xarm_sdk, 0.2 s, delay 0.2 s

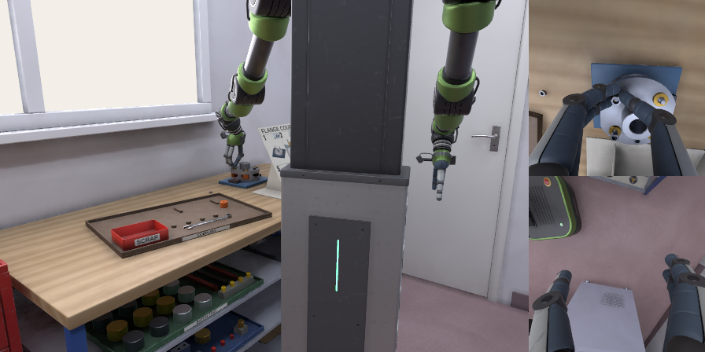R 600 -220 45, 0 0 -100, 100 0 0, 126, tips 0 -75 146, 12 74 147, -12 74 147. L 632 613 86, -1 14 -99, 94 -33 -6, 2, tips 0 11 145, 12 -4 145, -12 -12 146. Base. Camera -929 -129 436, 91 35 -23, 35 -93 -1
right.set_servo_cartesian([600.5, -220.3, 44.7, -179.9, 0.1, 90.0])
right.set_gripper_position(850)
right.move_thumb(0.0, -74.9, 145.6)
right.move_index(11.5, 73.6, 146.7)
right.move_middle(-11.5, 73.6, 146.7)
left.set_servo_cartesian([632.4, 612.5, 86.1, -176.6, -7.3, 70.5])
left.set_gripper_position(14)
left.move_thumb(0.0, 11.0, 145.5)
left.move_index(11.5, -4.1, 144.9)
left.move_middle(-11.5, -12.1, 146.5)
base.move(0.0, 0.0, 0.0)

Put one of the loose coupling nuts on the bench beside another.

right.set_servo_cartesian([600.2, -220.5, 44.8, -179.8, 0.0, 90.0])
left.set_servo_cartesian([632.0, 612.2, 94.5, -176.6, -7.2, 70.5])
left.set_gripper_position(0)
left.move_thumb(0.0, 1.0, 141.0)
left.move_index(11.5, -0.9, 143.5)
left.move_middle(-11.5, -2.2, 142.6)
base.move(0.1, 0.0, 0.0)
